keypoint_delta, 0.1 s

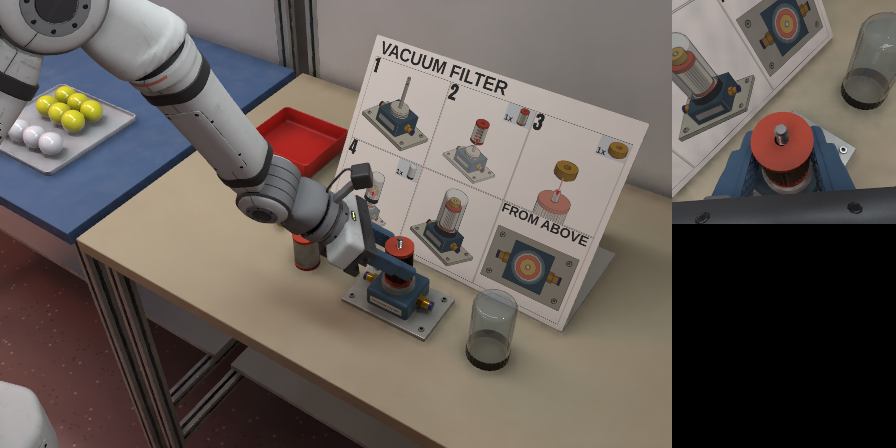R 69 712 716, 76 64 7, 9 0 -100, 38. Base. Camera 799, -2 67 74, 100 3 0

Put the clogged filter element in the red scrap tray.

R500496500500500493499501507 B500500500
